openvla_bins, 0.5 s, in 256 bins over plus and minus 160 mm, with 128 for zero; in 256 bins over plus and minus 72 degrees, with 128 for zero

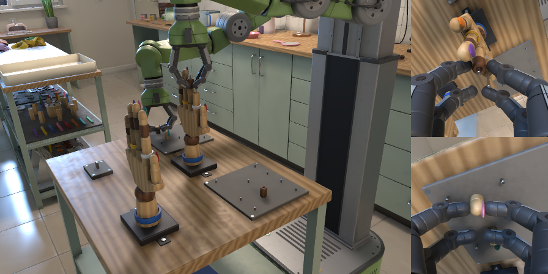R -154 -17 1214, 10 96 24, 96 -16 24, 13, tips 19 -16 130, 18 12 131, -18 11 129, -18 -11 129. L -36 -136 899, 5 92 40, 100 -7 4, 16, tips 18 15 146, 18 -17 146, -18 -10 144, -18 11 144. Base. Camera 1269, -5 -91 -40

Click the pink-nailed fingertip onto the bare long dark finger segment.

135 83 90 128 123 126 0 128 128 128 128 128 128 128 128 128 128 128 128 128 127 127 128 128 128 53 128 132 129 128 125 129 128 120 129 128 135 129 128 128 128
